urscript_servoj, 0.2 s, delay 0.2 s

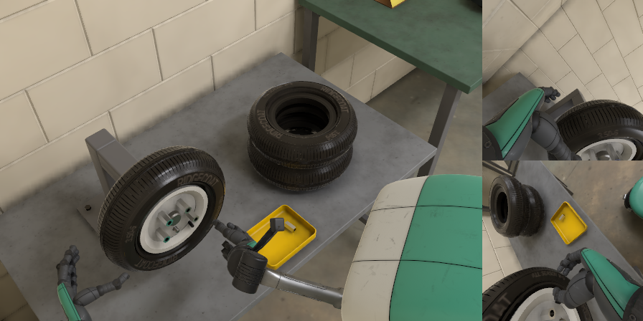R joints 15 -1 -34 108 138 93 17, 525 -123 230, 97 -20 -16, -24 -48 -84, 31, tips 15 24 124, 24 70 125, 6 70 125, -10 40 66, -21 39 59. L joints 29 13 -3 73 95 -44 10, 646 126 275, 19 -98 -1, -98 -19 1, 96, tips 15 21 118, 21 -115 119, 4 -115 120, -13 -116 117, -28 -113 96. Torso joints 268. Base. Camera 25 358 1208, 45 -50 -74, -77 -64 -4
servoj([0.2655, -0.0157, -0.5887, 1.8789, 2.4091, 1.6225, 0.2931]) # right
rq_move(171) # right
set_thumb([0.015, 0.024, 0.124]) # right
set_index([0.024, 0.070, 0.125]) # right
set_middle([0.006, 0.070, 0.125]) # right
set_ring([-0.010, 0.040, 0.066]) # right
set_little([-0.021, 0.039, 0.059]) # right
servoj([0.5019, 0.2245, -0.0498, 1.2772, 1.6656, -0.7606, 0.1714]) # left
rq_move(0) # left
set_thumb([0.015, 0.021, 0.118]) # left
set_index([0.021, -0.115, 0.119]) # left
set_middle([0.004, -0.115, 0.120]) # left
set_ring([-0.013, -0.116, 0.117]) # left
set_little([-0.028, -0.113, 0.096]) # left
set_torso([0.268])
set_base([0.000, 0.000, 0.0000])

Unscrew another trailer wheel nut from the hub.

servoj([0.2989, -0.0039, -0.5317, 1.9137, 2.6861, 1.3441, 0.6695]) # right
set_thumb([0.015, 0.023, 0.124]) # right
set_middle([0.006, 0.071, 0.125]) # right
set_little([-0.021, 0.040, 0.058]) # right
servoj([0.5023, 0.2248, -0.0505, 1.2779, 1.6648, -0.7599, 0.1724]) # left
set_thumb([0.015, 0.020, 0.118]) # left
set_index([0.021, -0.114, 0.119]) # left
set_ring([-0.013, -0.115, 0.117]) # left
set_little([-0.028, -0.112, 0.097]) # left
set_base([0.000, 0.000, 0.0001])
